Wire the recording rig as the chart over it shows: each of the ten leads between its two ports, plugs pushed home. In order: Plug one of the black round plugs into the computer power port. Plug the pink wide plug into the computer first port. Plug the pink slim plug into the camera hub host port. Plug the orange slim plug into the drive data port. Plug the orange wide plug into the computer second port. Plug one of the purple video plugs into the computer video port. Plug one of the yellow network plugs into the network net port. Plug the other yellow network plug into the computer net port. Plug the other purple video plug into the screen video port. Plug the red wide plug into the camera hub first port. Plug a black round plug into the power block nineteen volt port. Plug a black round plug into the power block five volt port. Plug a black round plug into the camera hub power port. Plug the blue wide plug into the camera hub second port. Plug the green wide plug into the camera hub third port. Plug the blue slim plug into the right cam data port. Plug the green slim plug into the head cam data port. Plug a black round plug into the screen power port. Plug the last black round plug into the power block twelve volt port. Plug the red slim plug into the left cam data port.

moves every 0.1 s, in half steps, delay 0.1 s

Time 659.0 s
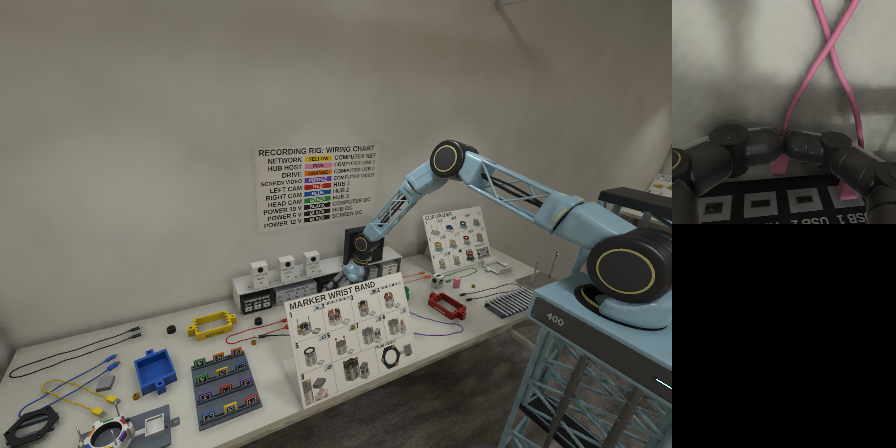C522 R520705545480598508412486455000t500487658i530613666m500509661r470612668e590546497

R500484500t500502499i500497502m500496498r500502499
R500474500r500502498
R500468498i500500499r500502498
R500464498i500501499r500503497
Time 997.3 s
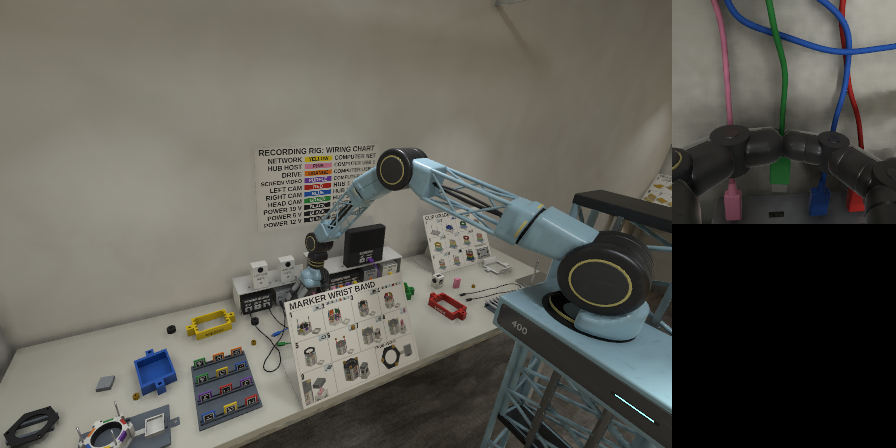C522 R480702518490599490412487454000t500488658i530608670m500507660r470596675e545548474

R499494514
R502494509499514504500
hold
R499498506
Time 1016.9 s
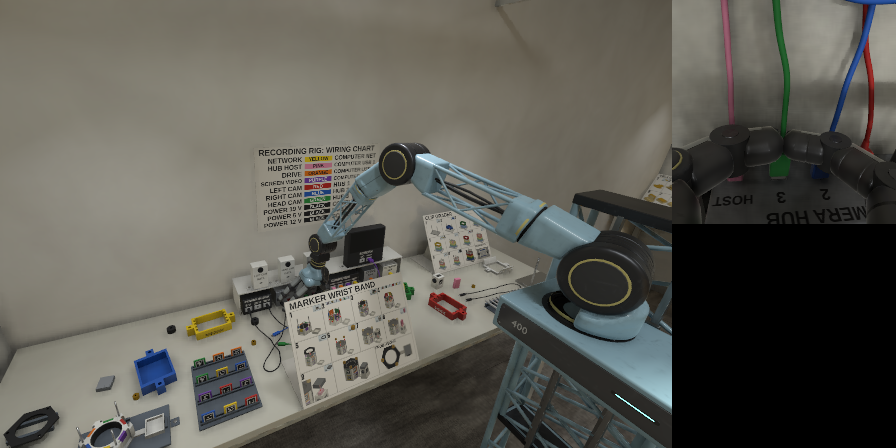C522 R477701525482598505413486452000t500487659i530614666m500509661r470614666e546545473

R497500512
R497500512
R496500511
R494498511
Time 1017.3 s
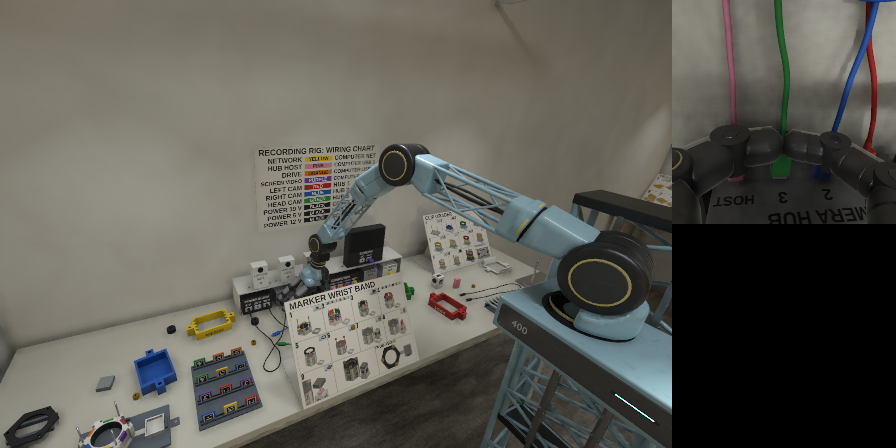C522 R477701526482598505413486452000t500488659i530616664m500509661r470615664e546545473

R494498511
Rt500504497i500499501m500493496
R494498509t500505497i500498502r500498501
R494498511i500497502m500492496r500497502
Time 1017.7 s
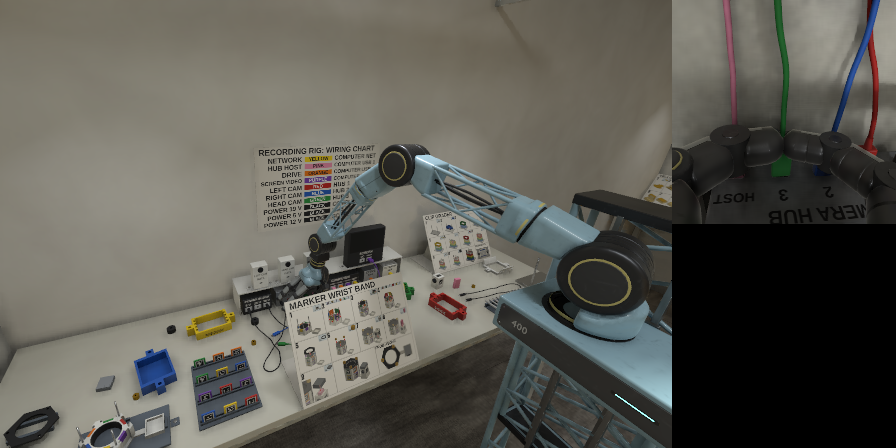C522 R476701526482598505413486452000t500488658i530616664m500509661r470615664e546546473

Rt500506497i500496502m500491495r500497502
hold
Rt500507496i500497502m500490494r500496503
Rm500489493r500496503
R496498507t500508495i500497502m500488493r500496503
R497498503502500500500i500497502m500487492r500496503
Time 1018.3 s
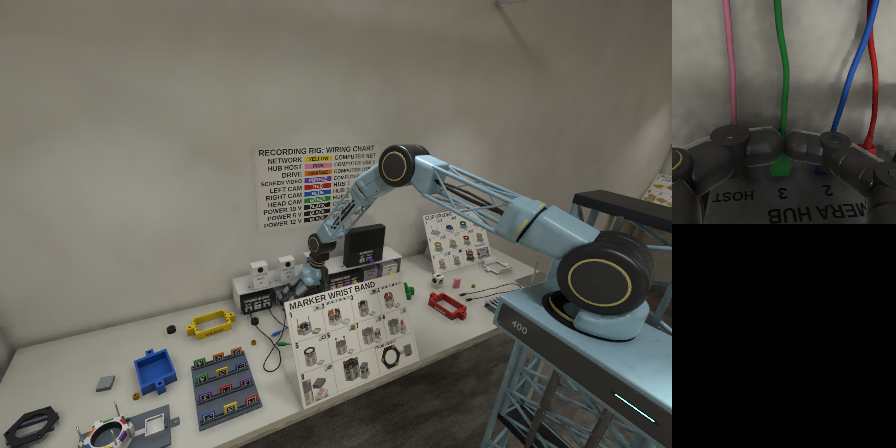C522 R476701527482598505414486452000t500488658i530611667m500509660r470612667e546546473

R500498500502500498500m500488493r500497502
R500496500t500503496i500504497m500494495r500503498
R500496498t500496498i500512492m500503498r500510493
R500494498t500493500i500516488m500509500r500511492
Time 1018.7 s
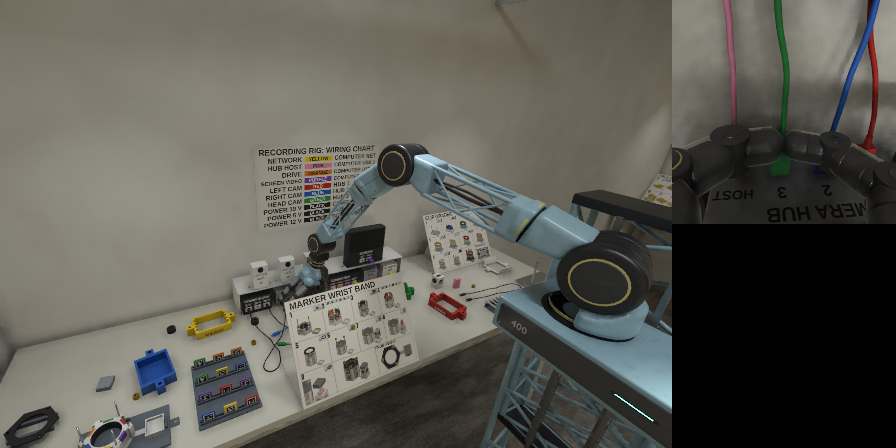C522 R476701527482598506414487451000t500488658i530609669m500508660r470610668e545545473

R501488496t500493501i500511491m500510501r500512490
R503482495500500502500t500495501m500507501r500507494
R506476491i500502498m500502500
R509464488498500502500t500499500
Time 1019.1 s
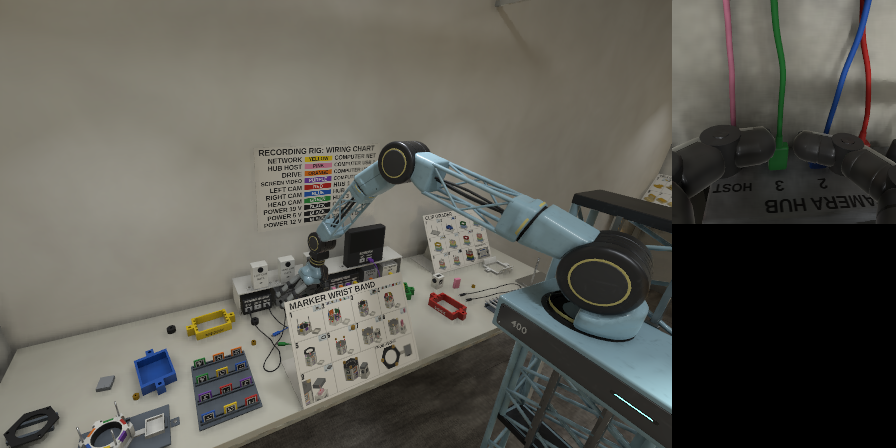C522 R476699526482598506414487451013t500481658i530623658m500518660r470623658e546543472

R502454482498492502500
R491450465500466500500
R479448455500442500500
R470446449500432500500
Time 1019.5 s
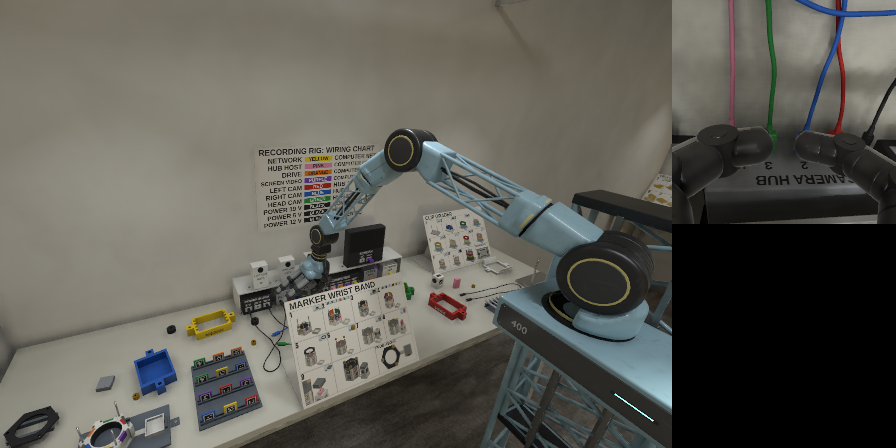C522 R477690521480598503419486442014t500480658i530624657m500518660r470625657e549534472

R470448449500432500500
R470454449500432500500
R469466446500432500500
R469482446500432500500
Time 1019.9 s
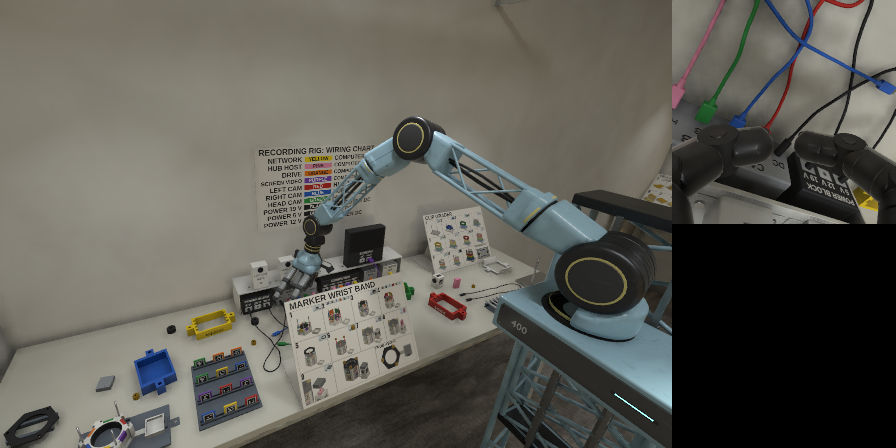C522 R470679510481598494458487410014t500480658i530624657m500518660r470625657e554529474

R468496448498432500500
R466508450498432500500
R464516449498432502500
R464526447500432502500
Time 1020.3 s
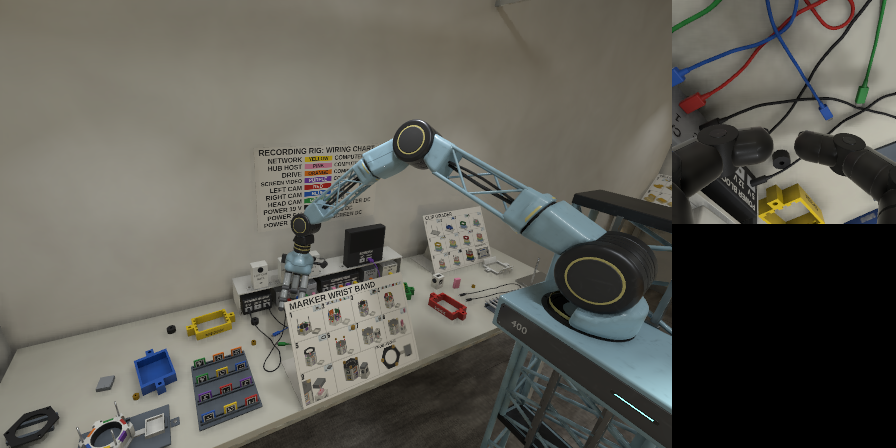C522 R463677499486598486508487401014t500480658i530624657m500518660r470625657e554533476

R466532448500434502500
R467538446500434500500
R471538453500442500500
R483524472500466500500
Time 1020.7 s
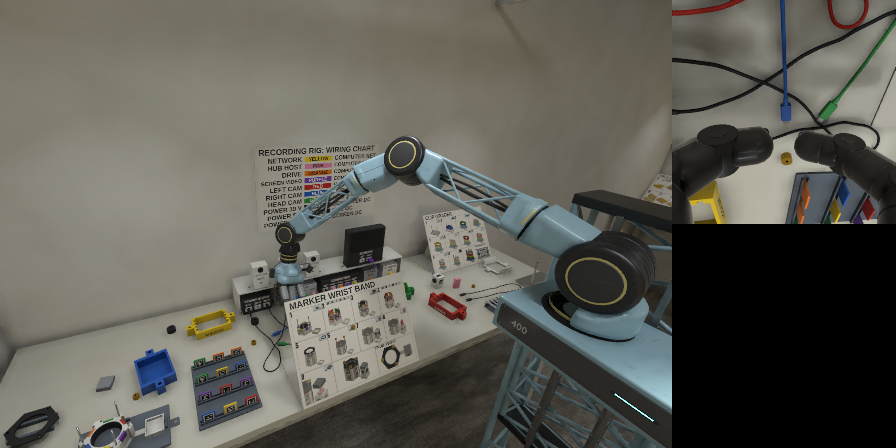C522 R456684487495598480555486418014t500480658i530624657m500518660r470625657e548545475

hold
hold
hold
R502536502500504500500
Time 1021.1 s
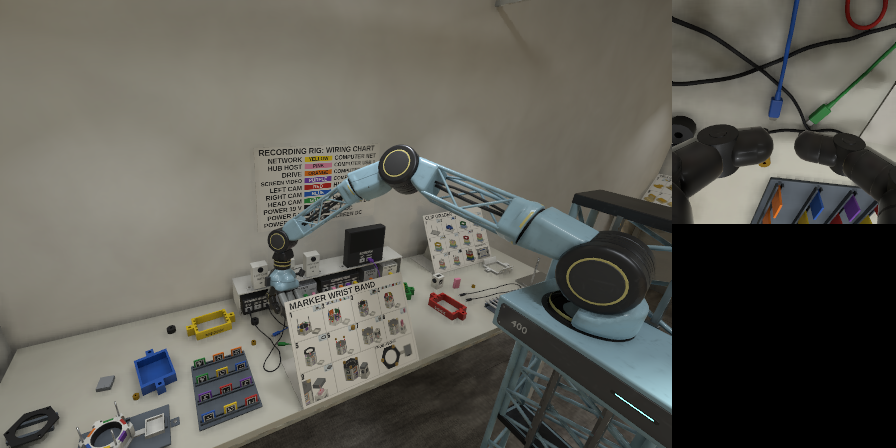C522 R454687484498598480567486427014t500480658i530624657m500518660r470625657e546549474

R503566505500506500500
R503574503500506500500
R500556502
R500538500
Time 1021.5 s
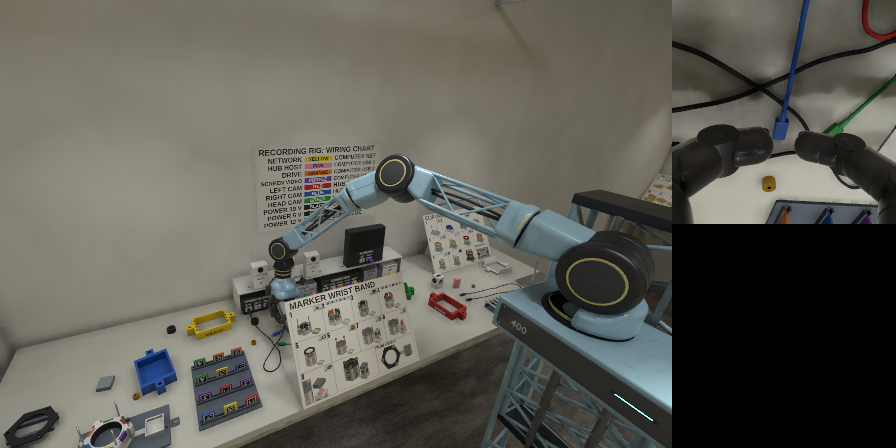C522 R455697485497598479565486425014t500480658i530624657m500518660r470625657e544557475

R500528500
R502520498
R503514497
R500506498
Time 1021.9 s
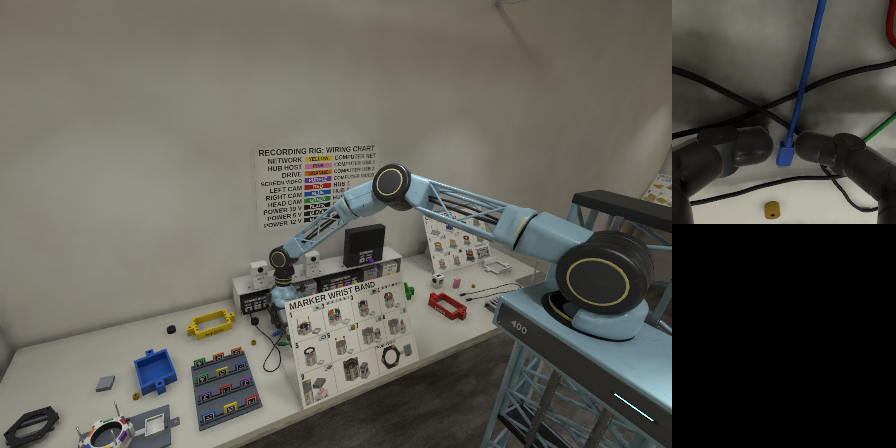C522 R455704485497598480564486425014t500480658i530624657m500518660r470625657e543563474

hold
hold
Rt500504500m500497500
Rt500505500m500495500
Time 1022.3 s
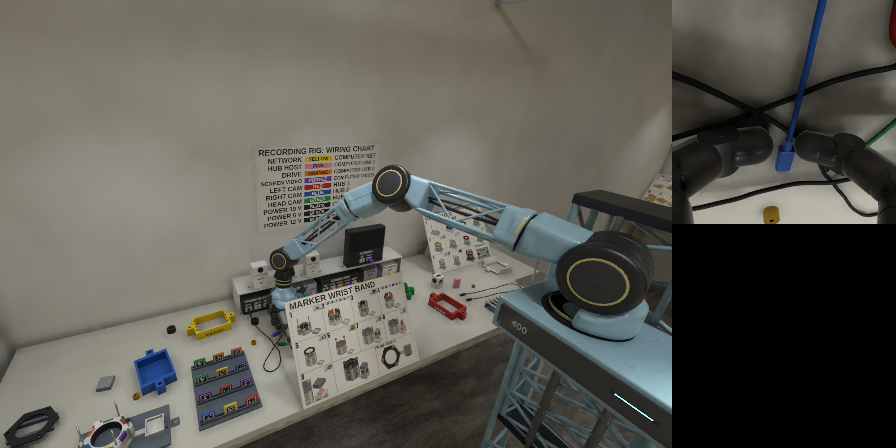C522 R455705484497598480564486425014t500480658i530624657m500518660r470625657e543563474

Rt500505500m500495500
Rt500504500m500495500
Rt500504500m500495500
Rt500504500m500495500
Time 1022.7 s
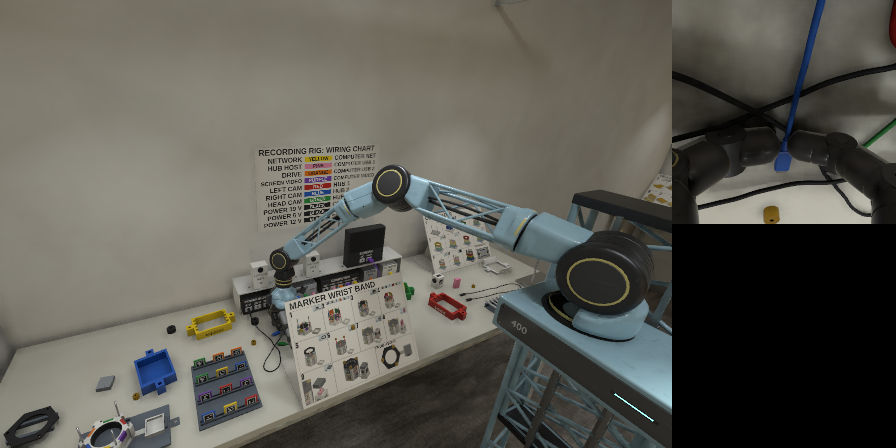C522 R455705484497598480564487425003t500485658i530624657m500512660r470625657e543563474

Rt500504500m500495500
Rt500500499m500499500
Rt500502498i500498502m500495497r500498502
R500496500t500504497i500495505m500493496r500493506
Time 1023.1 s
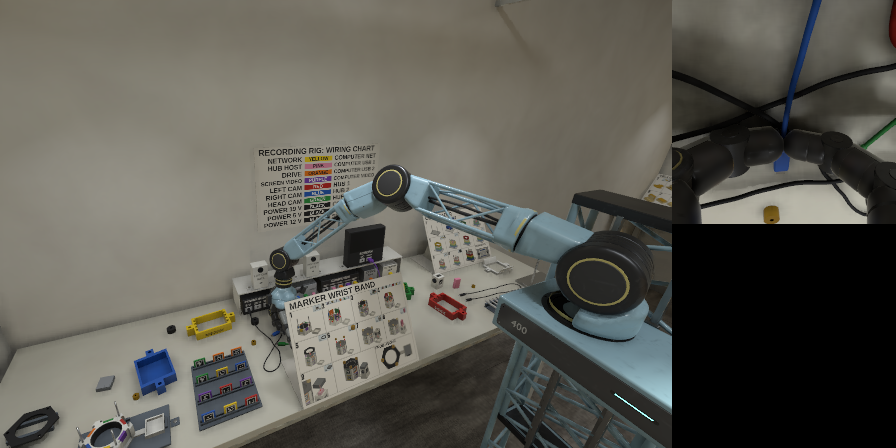C522 R455705484497598480564487425000t500487659i530624657m500509661r470625657e543563474

Ri500493506
Ri500492506r500492506
R500494498i500492506r500492506
R500486498i500492506r500492506
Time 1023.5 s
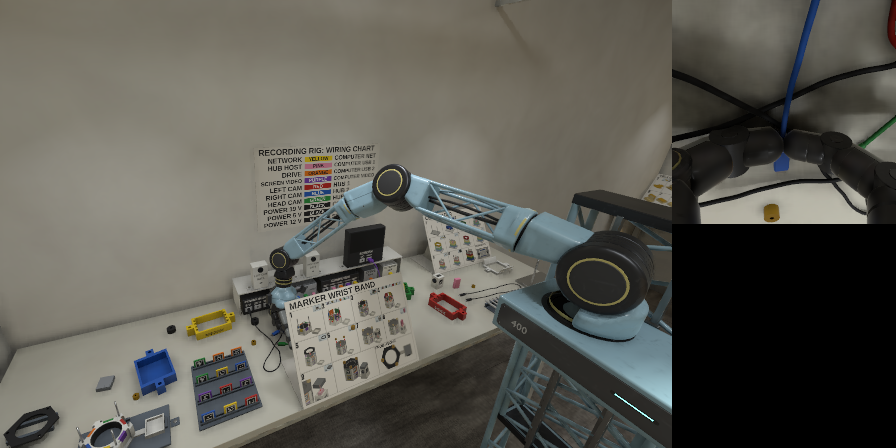C522 R455705484497598480564487425000t500487658i530616664m500509661r470616664e543563474

R502476498i500492505r500492505
R502468498i500492505r500493504
R500464500i500494504r500495503
R498462500i500493504r500494503
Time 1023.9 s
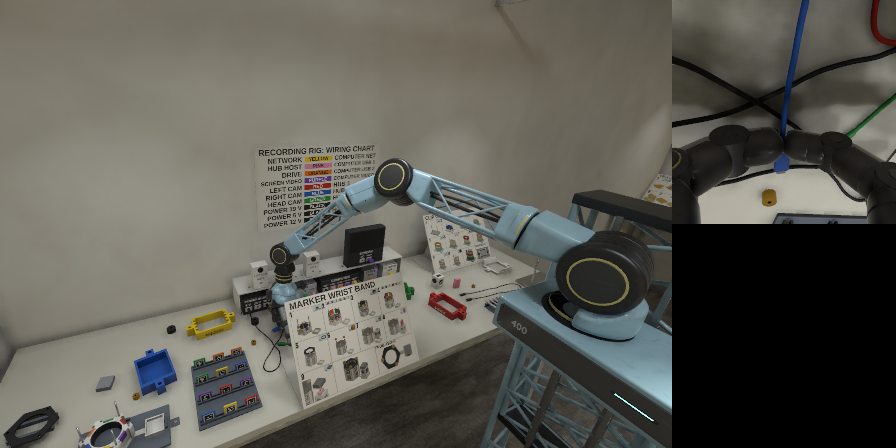C522 R455700484497598480564487425000t500487658i530607670m500509661r470607670e544559475

R500472500498500500500
Ri500498501r500496502
Ri500498501r500498501
R500500500
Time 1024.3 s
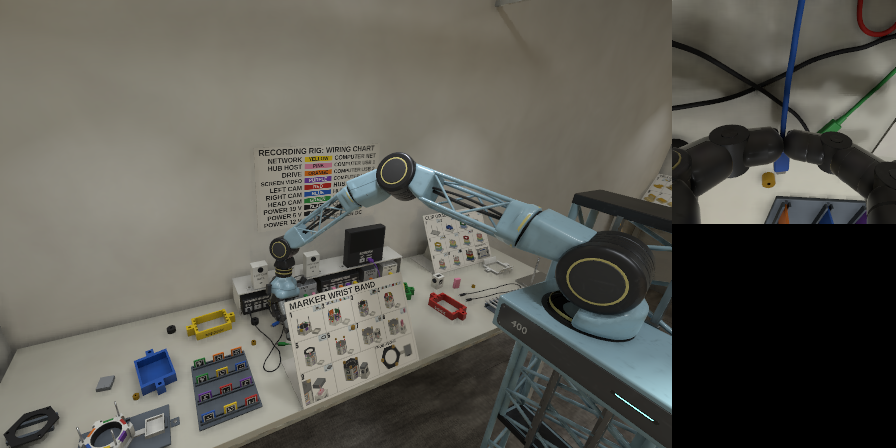C522 R455694484497598479564486425000t500487658i530601673m500509661r470601673e545555475

hold
R510486508500516500500t500506497m500491495
R530468521500542502500t500507496i500498501m500489494r500497501
R548454533498560502500i500497501r500496502
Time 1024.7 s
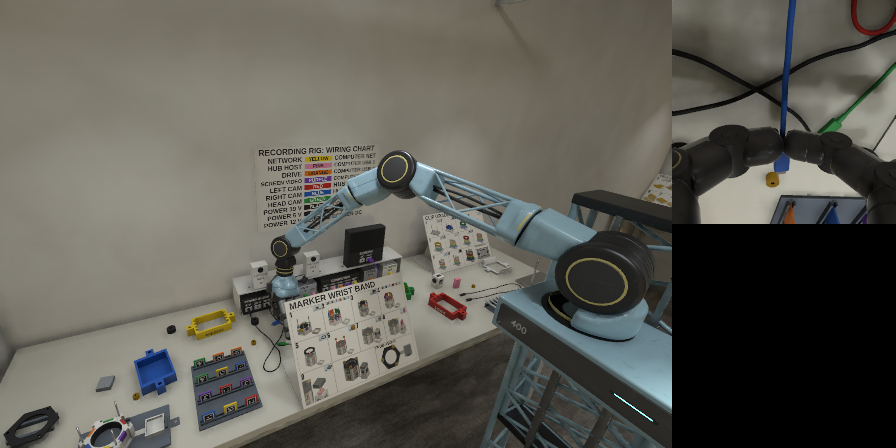C522 R456693486495598480558486419000t500487658i530600674m500509661r470600673e546553475

R555454538496566501500i500496501r500496502
R553462540496568501500i500497501
R549468539498566502500
R548470543498566502500
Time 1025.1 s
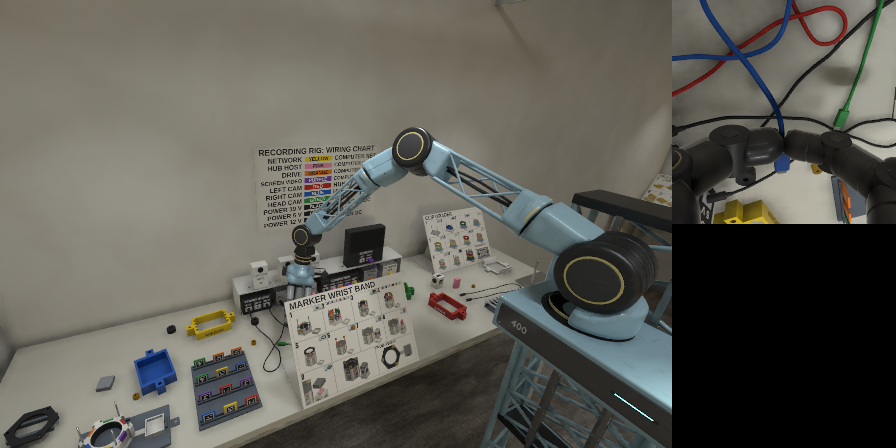C522 R467684494484597483512485402000t500487659i530596675m500509661r470596675e555537478

R546472543498566502500
R546474545498566502500
R543476546500564502500
R541478550500562502500
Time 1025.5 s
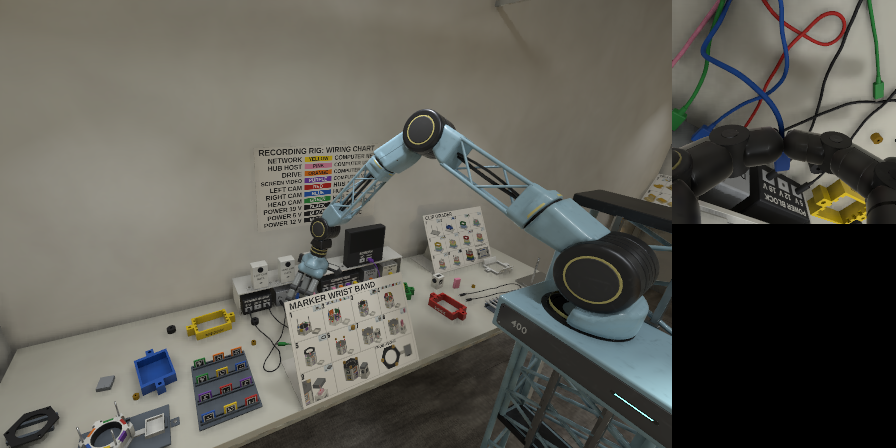C522 R477678504476597492464483408000t500487659i530596676m500509661r470596676e561525477

R536482553500558502500
R531488556500552500500i500499501r500499501
R528492559502546500500
R522498560502540500500
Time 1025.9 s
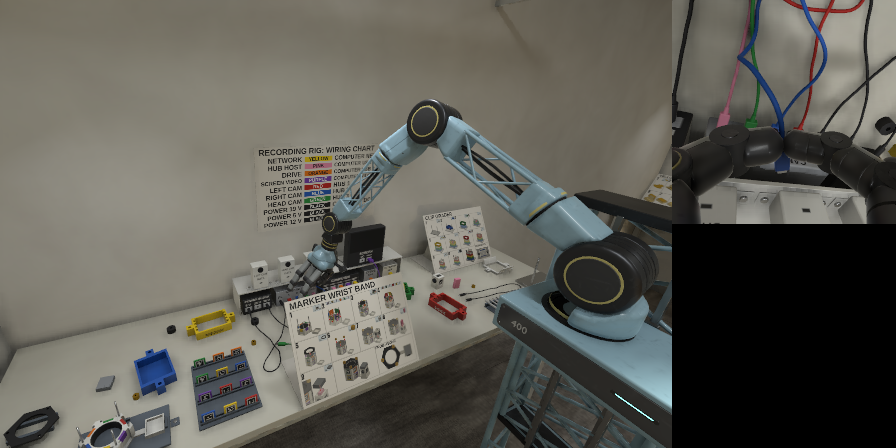C522 R484675516473596502430482431000t500487659i530595676m500509661r470596676e563518474

R515500556502534500500e484504490
R506502548500524500500e483510492
R500504539500514500500
R498504526502508500500
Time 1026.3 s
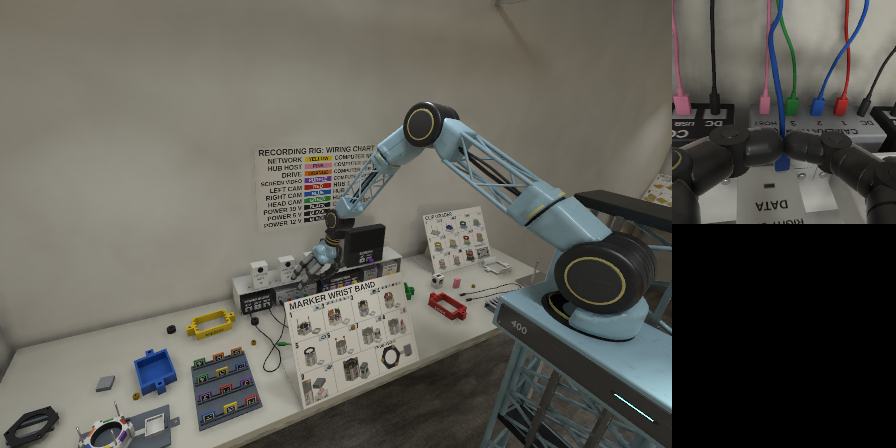C522 R486675527474596508416482449000t500487659i530595677m500509661r470595677e560519473

R499500512
hold
hold
R500500500
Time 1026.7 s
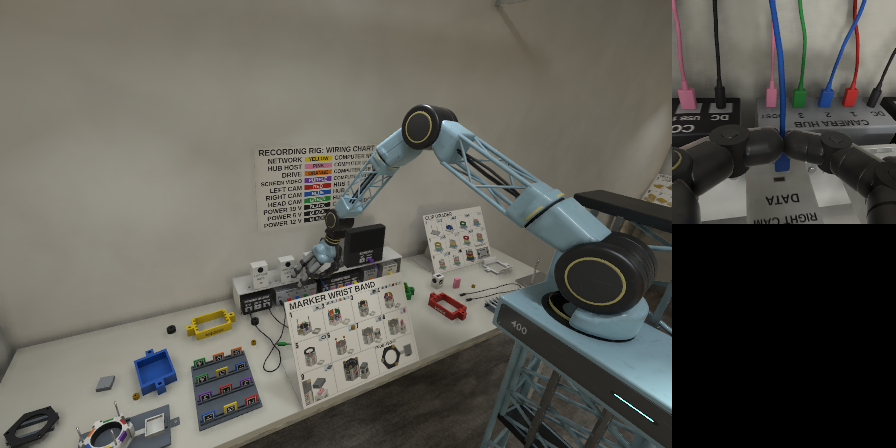C522 R486675530474596510415482451000t500487659i530595677m500509661r470595677e559520473

hold
R500502502
R501502506
R498500508
R496500507
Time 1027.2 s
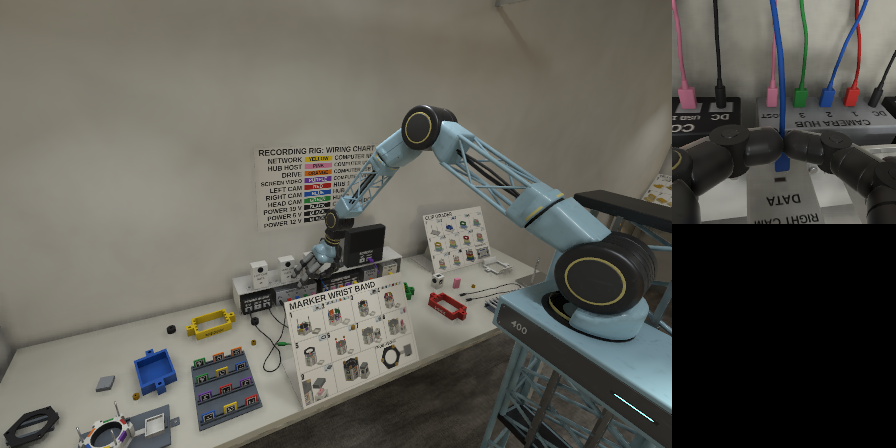C522 R486676530474596510415482450000t500487659i530595677m500509661r470595677e559521473

R496500507
R497500505
R497500503
R497500503
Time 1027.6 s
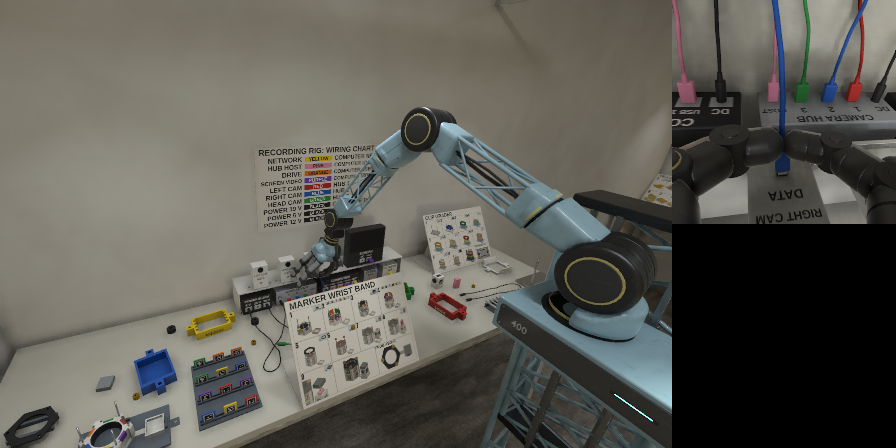C522 R485676532474596510415482450000t500487659i530595677m500509661r470595677e559522474

R500498502
hold
R500498502
hold
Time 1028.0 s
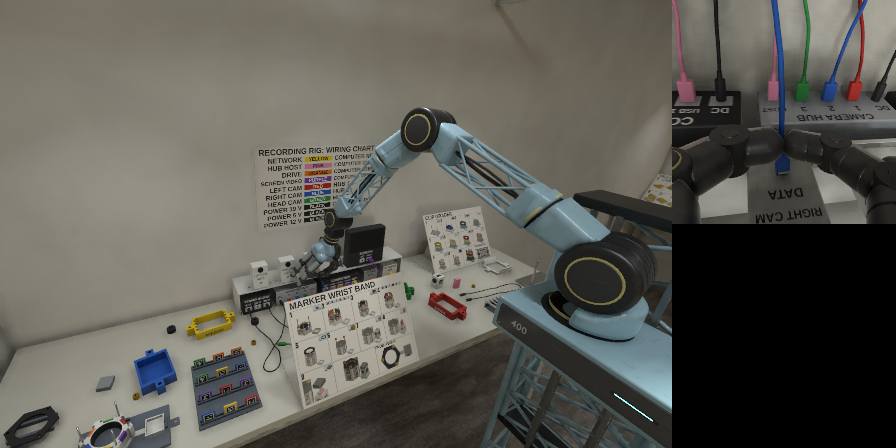C522 R485676532474596510415482450000t500487659i530595677m500509661r470595677e559522474

hold
R497500503500498500500t500510494i500502499m500484490r500502499
R493498505500496500500t500513492m500479486
R491498506500494500500t500514491i500501499r500500499
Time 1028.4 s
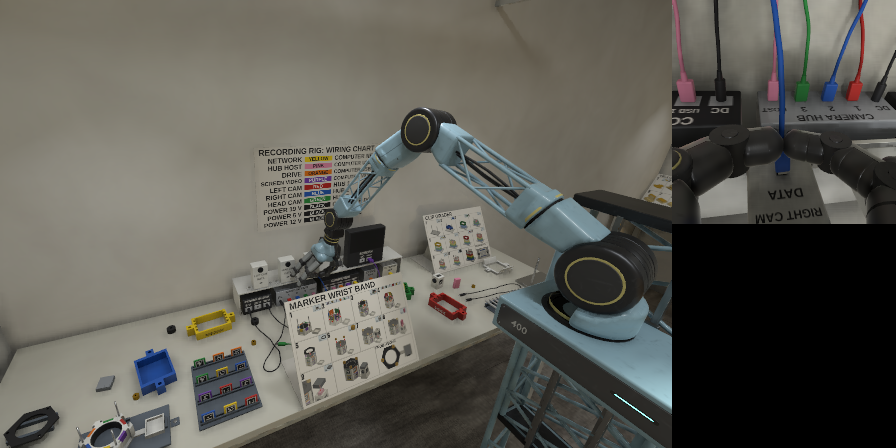C522 R485676532474596509415482450000t500487659i530595676m500509661r470595676e559522474

R490496508500492500500m500479485r500499500
R492496509i500499500
R494496509
R492496509
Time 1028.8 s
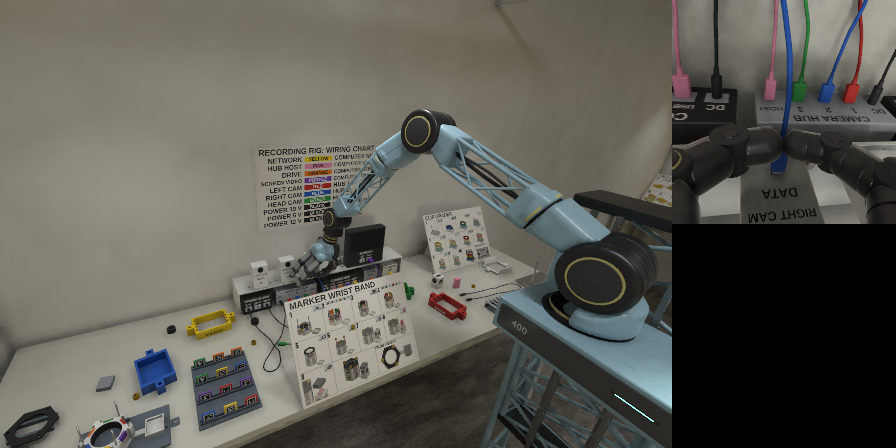C522 R484676532474596508417482447000t500487659i530595676m500509661r470595676e560523475

hold
R492496510
hold
hold
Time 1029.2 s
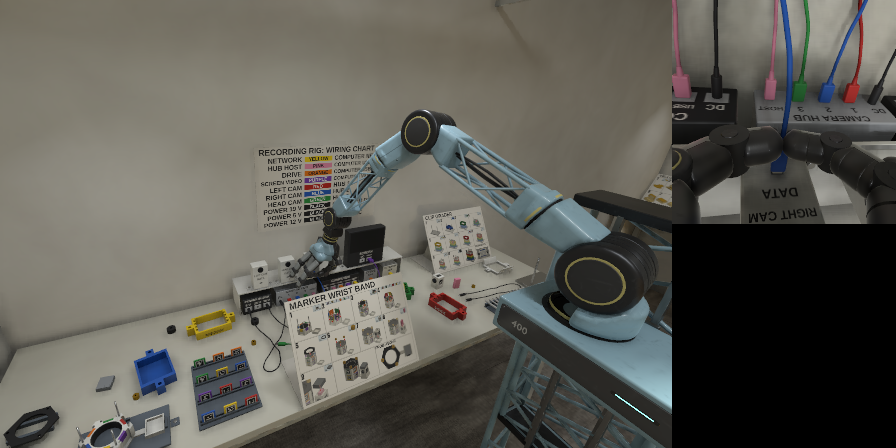C522 R484676533474596508417482447000t500487659i530595676m500509661r470595676e559524475

R491496512
hold
hold
hold
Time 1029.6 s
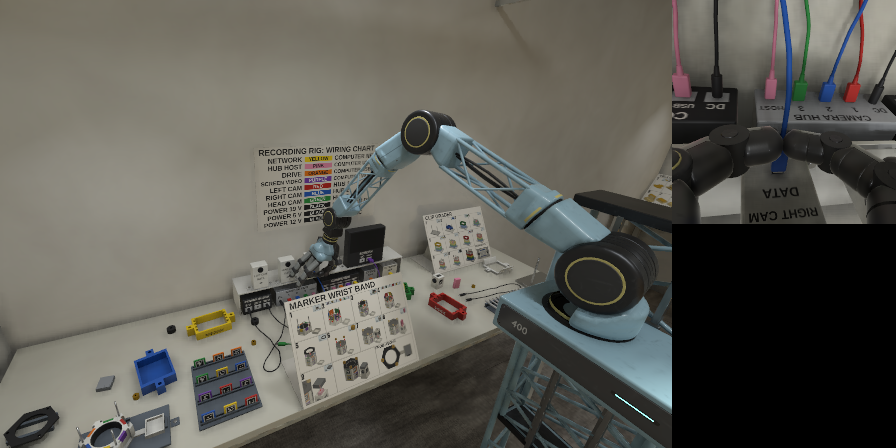C522 R484676533474596508417482447000t500487659i530595676m500509661r470595676e559524475

hold
R492494510502496500500
R489492512
R487490512499496504500
R488492508496496509500
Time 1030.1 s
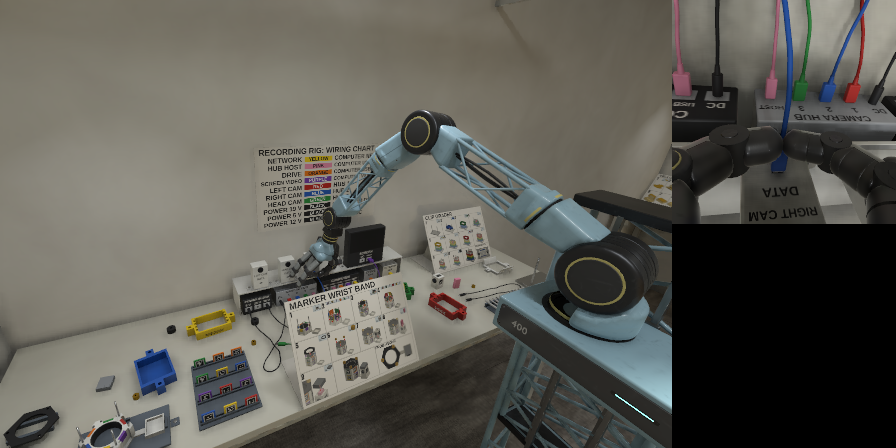C522 R484676533475596508418483446000t500487659i530595676m500509661r470595676e559524475

R488492508
R488492510502498498500
R489494512505498495500
R491496512505498497500
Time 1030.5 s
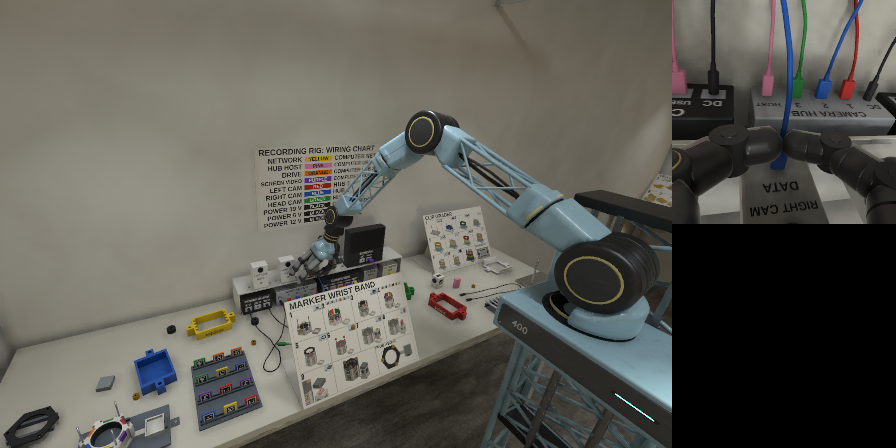C522 R484675533473596505418480446000t500487659i530595676m500509661r470595676e562524477

R491498514
R489500512
R487498512
R489496514
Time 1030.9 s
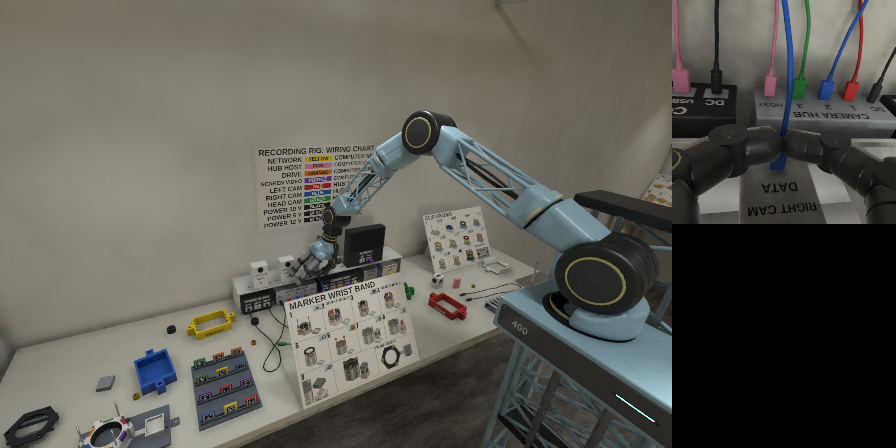C522 R484675533474596507418482445000t500486659i530595676m500509661r470595676e560524476

hold
hold
R487496512
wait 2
R490496508
R493496503t500511493m500484490
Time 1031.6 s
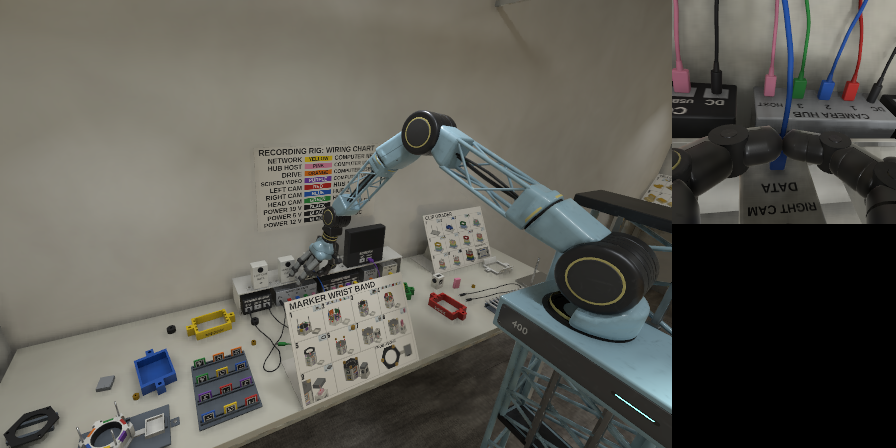C522 R484675533474596507418482446000t500486659i530595676m500509661r470595676e560524476

R494496501t500504498m500494497
R496496499t500499500m500501500
hold
R498498498t500499500m500502500
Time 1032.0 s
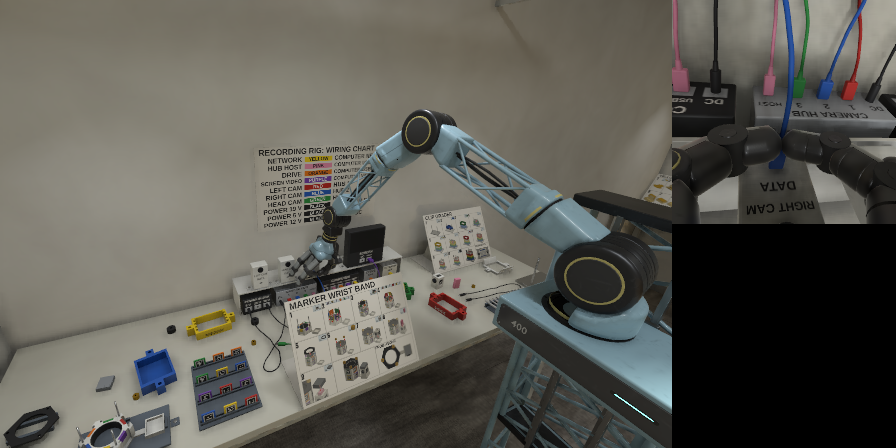C522 R484675533474596507418482445000t500486660i530595676m500508661r470595676e560523476

R501490496t500499500m500502500
R501482494t500497499m500504500
R504468493t500493499i500510495m500507500r500510495
R501462484500498500500t500495499i500516491m500507500r500519489
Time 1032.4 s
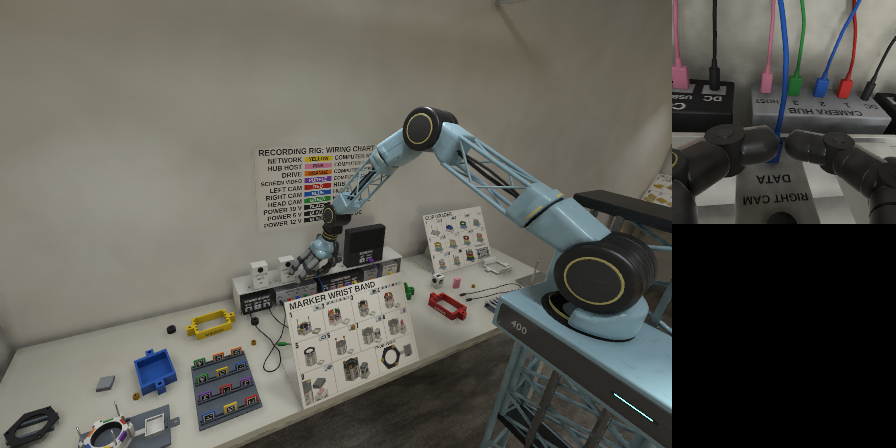C522 R483672532474596507419482445005t500483659i530595676m500512661r470595676e561522475

R474468451500488498500t500498499i500517490r500520488
R443482414499476494500i500515490r500517488
R429494393500470492500i500511492m500501499r500511491
R433500394499466494500i500509494r500508494
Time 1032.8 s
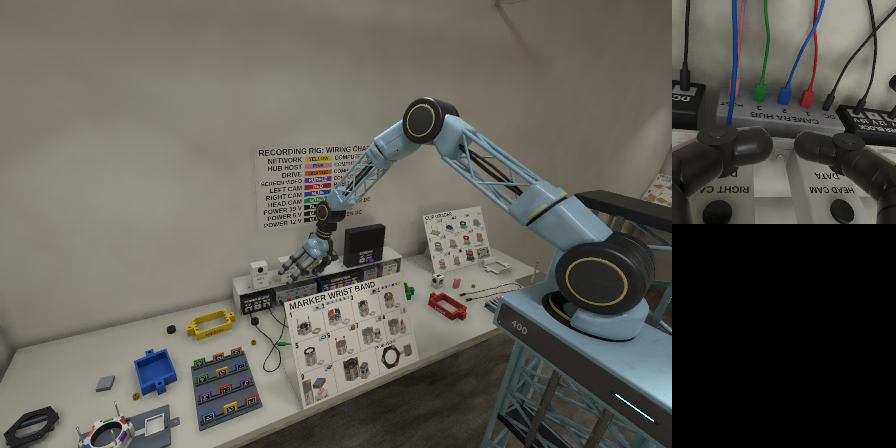C522 R476667519475597504425484435014t500480658i530615664m500518661r470618662e558516470

R442508398499460494500i500506496
R450520399501452496500i500504496
R455538396500444498500i500502498
R464550398500438498500i500503497
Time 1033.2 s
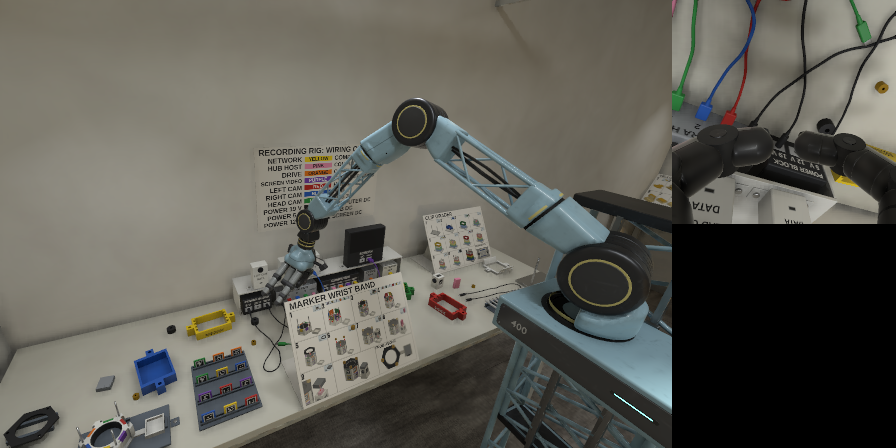C522 R465669500478598499445487418014t500480658i530623659m500518660r470625657e550517463

R477556405500438498500
R486556411498444500500r500500499
R498558422498452500500i500504496
R506554436500458500500r500502498
